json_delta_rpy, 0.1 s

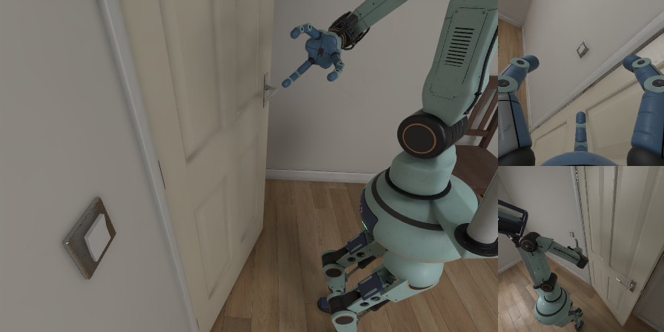R 315 -12 1275, 53 84 -14, 85 -50 17, 124, tips 0 -70 147, 61 35 147, -61 35 147. Camera 399 644 1471, 5 -80 -60, -100 -7 0

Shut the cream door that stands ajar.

{"arm": {"position": {"x": -0.1, "y": -19.0, "z": -7.0}, "rotation": {"roll": -2.6, "pitch": 1.7, "yaw": -2.6}, "grip": 0.76, "thumb": {"thumb_x": 0.0, "thumb_y": 1.5, "thumb_z": 0.7}, "index": {"index_x": -3.1, "index_y": -1.3, "index_z": 0.6}, "middle": {"middle_x": 3.1, "middle_y": -1.3, "middle_z": 0.6}}}
